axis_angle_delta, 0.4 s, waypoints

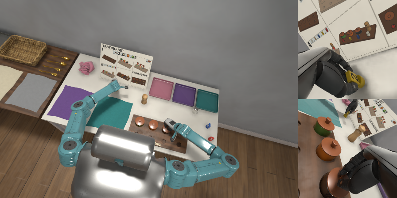R 384 -230 905, 0 0 -100, 76 65 0, 10, tips 16 32 124, 22 55 126, 4 59 125. L 649 228 865, 1 0 -100, -90 -44 -1, 18, tips 15 -27 124, 21 -67 125, 4 -52 125. Base. Camera -17 -52 2051, 46 0 -89, 18 -98 10

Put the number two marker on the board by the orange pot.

right position: 0.0 0.0 -0.1; rotation: -0.33 0.93 -0.14 0.2; gripper: 1.5; thumb: 0.0 -0.3 0.0; index: 0.0 0.3 0.0; middle: 0.0 0.3 0.0
left position: 0.0 0.0 0.0; gripper: 0.1; thumb: 0.1 -0.8 -0.2; index: -0.1 0.5 -0.1; middle: 0.0 0.3 -0.1
